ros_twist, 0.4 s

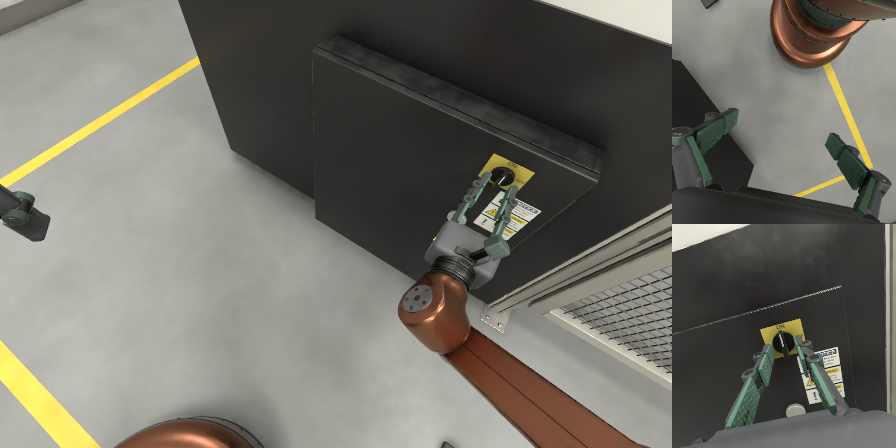R 498 -740 645, 71 -71 1, -71 -71 0, 38. L 428 -64 805, 0 0 -100, 0 100 0, 138. Camera 238 -379 1080, 48 -13 -87, -19 -98 5

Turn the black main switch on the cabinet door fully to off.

right_twist: {linear: {x: 0.008, y: -0.013, z: 0.001}, angular: {x: 0.00, y: 0.00, z: 0.00}}
right_gripper: {position: 0.000}
left_twist: {linear: {x: 0.000, y: 0.001, z: 0.002}, angular: {x: 0.00, y: 0.00, z: 0.00}}
left_gripper: {position: 0.138}
